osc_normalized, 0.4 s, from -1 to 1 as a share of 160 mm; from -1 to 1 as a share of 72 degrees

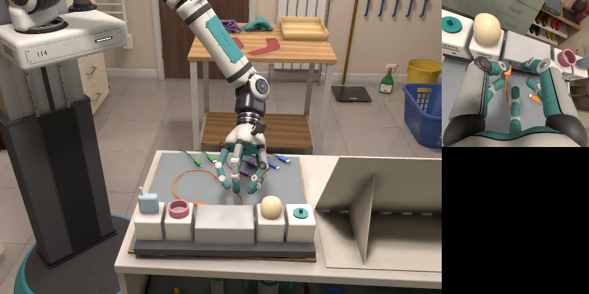R 733 152 955, 48 -61 -63, -88 -27 -40, 45, tips 0 -30 146, 28 -9 147, 18 24 146, -18 25 146, -29 -9 146. Base. Camera 1299 -414 1560, -64 56 -53, 67 75 0

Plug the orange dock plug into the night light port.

[-0.065, -0.032, 0.036, 0.286, -0.027, -0.336, 0.43, 0.000, 0.000, 0.000, 0.000, 0.000, 0.000, 0.000, 0.000, 0.000, 0.000, 0.000, 0.000, 0.000, 0.000, 0.000, 0.000, 0.000, 0.000]
